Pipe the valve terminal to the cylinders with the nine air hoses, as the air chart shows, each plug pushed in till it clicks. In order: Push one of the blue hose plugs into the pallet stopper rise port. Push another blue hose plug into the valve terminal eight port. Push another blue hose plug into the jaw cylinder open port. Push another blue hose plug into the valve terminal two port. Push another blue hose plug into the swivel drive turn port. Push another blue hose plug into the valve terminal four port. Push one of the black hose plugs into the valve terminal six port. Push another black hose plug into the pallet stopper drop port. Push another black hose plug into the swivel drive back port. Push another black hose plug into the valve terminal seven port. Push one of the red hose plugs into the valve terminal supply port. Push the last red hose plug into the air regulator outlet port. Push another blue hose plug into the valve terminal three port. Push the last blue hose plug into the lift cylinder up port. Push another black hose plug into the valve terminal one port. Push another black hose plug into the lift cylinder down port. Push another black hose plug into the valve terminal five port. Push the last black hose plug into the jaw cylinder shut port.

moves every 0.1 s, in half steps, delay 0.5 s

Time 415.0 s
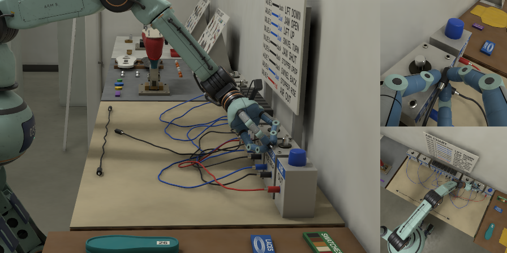C516 R547609609543538418411531467010t500488645i514506645m491507645e456528673

R497496501
R493494500t500513494i480492488m515488490
R489492503497498501500t500512494i481492489m514489491
R481492507496494502500
R468490513493490503500i482492489
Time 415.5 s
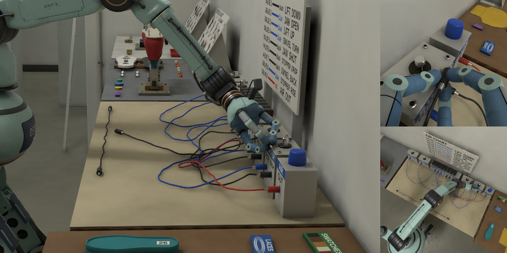C516 R547609609543538418411531467009t500488645i512506645m491507645e455527673

R458486521490484505500
R457490539486478508500
R459494557483472508500t500514493i481491488m516489489
R464500569484472507500t500516491i479489486m519487487
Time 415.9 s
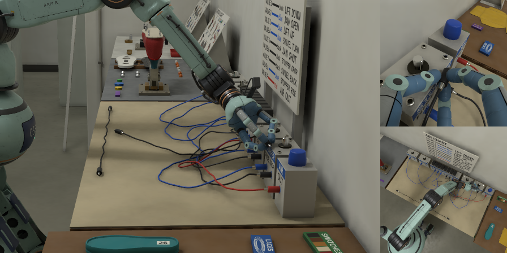C516 R545607610544537419411531466009t500487645i512506645m490507645e454524673

R470504571486476508500t500518489i477488483m521486484
R474504576486478508500i476487482m522485483
R475502577487478506500
R478500576487478506500
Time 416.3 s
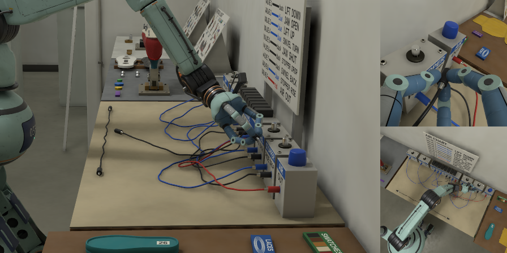C516 R537605615552533422415524454009t500487645i511507645m490507645e452516674

R478502573487480506500
R478502573488482504500
R480502577490482505500t500516491i479489485m519487486
R480502577490480505500t500517490i477488484m521486484
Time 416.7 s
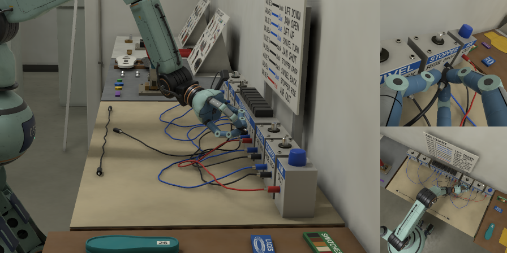C516 R531605631565528430425513435008t500488645i511506645m490506645e450511680

R480502577488480504500t500516491i479489485m519487486
R482504578487480506500t500513493i482491488m516489489
R484504578487480506500t500512493i483491489m515490490
R487504577487478506500
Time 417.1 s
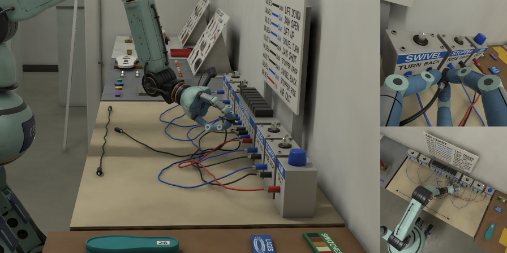C516 R525605650576524440437503422008t500488645i511506645m490506645e449508690

R490504576487478506500
R493506578490478505500
R496504578490478505500
R500502575487480506500
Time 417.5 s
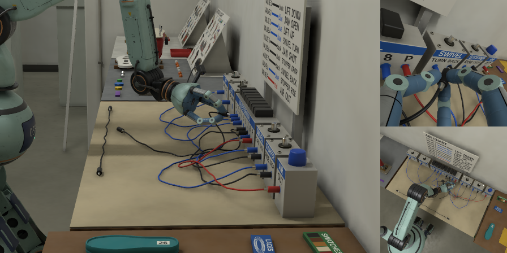C516 R521606668583523450450492414008t500488645i511506645m490507645e448507698

R501500577487480506500
R500502575489478507500
R500504575489478507500
R501506577488478504500
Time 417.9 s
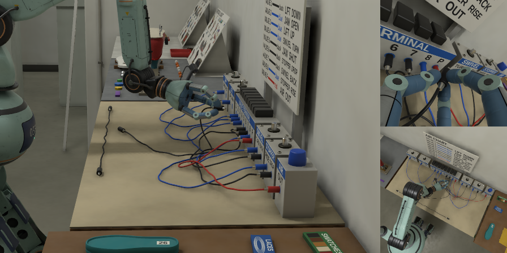C516 R520607686590523462465482408009t500487645i511506645m490506645e447508705

R503508578488478504500
R500514578490480505500
R499522577489480507500
R501528574490480505500
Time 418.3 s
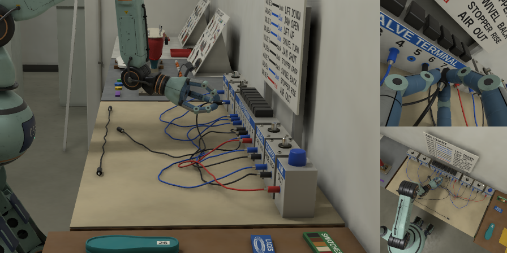C516 R520607701593524472479473406009t500487645i511506645m490506645e445507710

R505534571490482505500
R511544566492484505500i484491489
R519550557492486505500t500514493i483490488m516489489
R526546538492486505500t500516491i480488486m518487487
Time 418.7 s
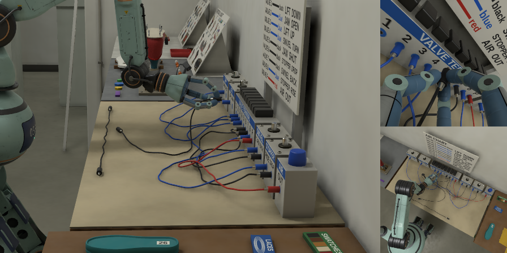C516 R520609719596525485495464407009t500487645i511506645m490506645e444509717

R532536520493488503500t500518490i478487484m521486485
R527522505496490502500t500519489i477487483m522486483
R521510501496492502500
Rt500517490i479489486m521487484
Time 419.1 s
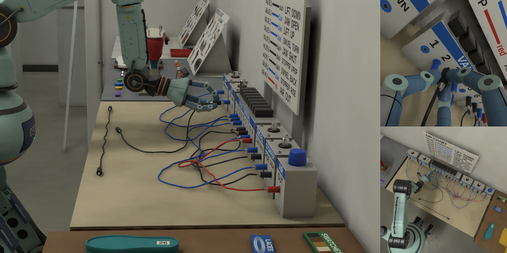C516 R522619736596529496510456411009t500487645i511506645m490506645e445518725

R503500499499498502500t500513493i484491490m517490489
hold
hold
hold
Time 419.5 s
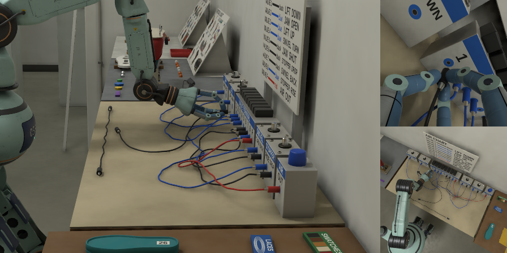C516 R528625740595530502517453414008t500487645i511506644m490506645e447523724

hold
hold
R503500499500498500500
R507500497
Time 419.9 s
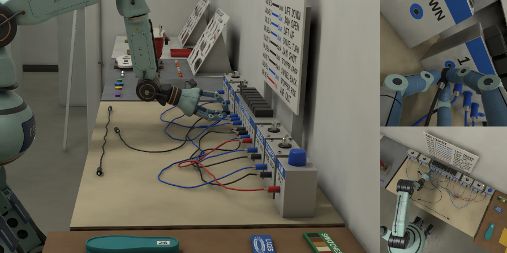C516 R529625740595531504519451415008t500487645i511506645m491506645e448523724

R508500495502496501500
R508502498501496503500
R508502498
R508502498
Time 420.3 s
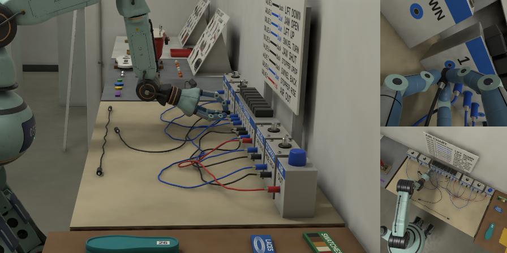C516 R529625740595531504519452415008t500487645i511506645m491506645e448523723

R508500498
R507500500
R506500502t500515493i482490489m518489488
R507500500t500517491i480489487m520487486
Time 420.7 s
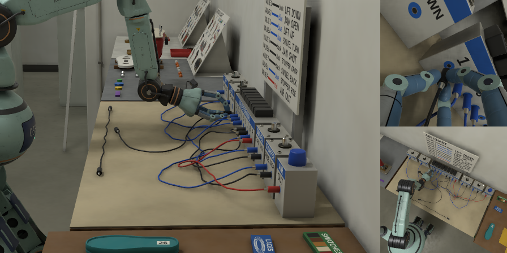C516 R530626740594532506522452415008t500487645i511506645m491506645e448523722

R509500501t500519489i477488484m523486483
R509500501t500520488i476487483m524485482
hold
hold
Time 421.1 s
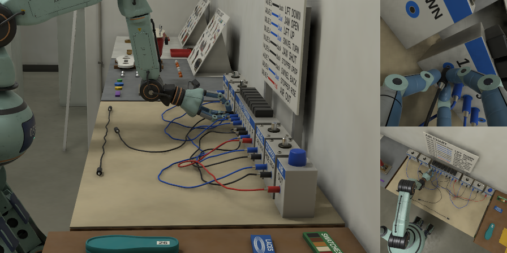C516 R532626740594533506522452415008t500487645i511506645m491506645e448523722

R510502499
R512502500
R512502500
R514502500
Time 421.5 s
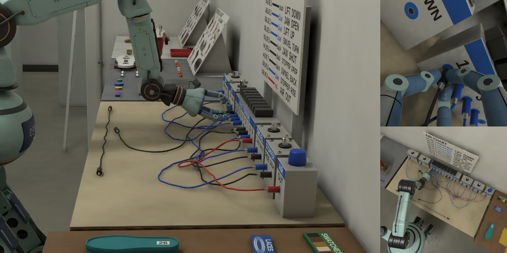C516 R532626740594533506522452415008t500488645i511506645m491506645e448523721

R516502501
R516502501
hold
hold
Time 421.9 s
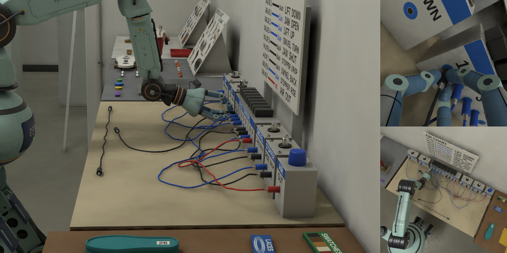C516 R533626740594533506522452415008t500488645i511506644m491506645e449523721

hold
R507502500
R506502499
R503502499
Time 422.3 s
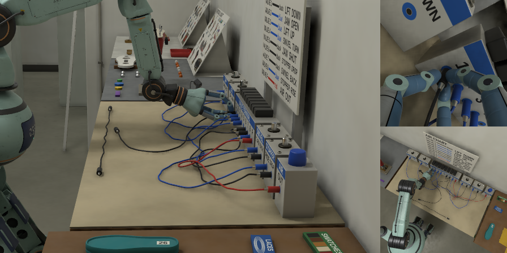C516 R533626740594533506522452415008t500488645i511506644m491506645e449524721

R500502500
R498502499
R496502500
hold
R496502500
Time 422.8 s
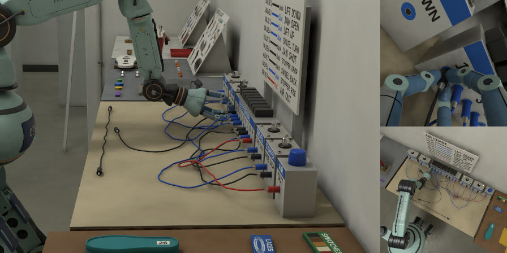C516 R534626740594533506522452415008t500488645i511506644m491506645e449524721

hold
hold
hold
R497502501t500518490i478488485m521486484
R497500501t500509495i488494493m511492492
